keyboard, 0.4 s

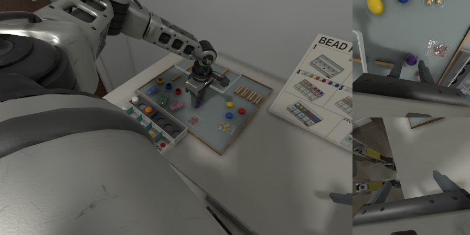R 309 398 40, -35 86 36, 71 0 70, 110. L 87 502 468, 0 100 0, -68 0 -73, 39. Base. Head 50 53. Camera 1341, 0 80 61, 100 0 0

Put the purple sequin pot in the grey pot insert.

L> f9
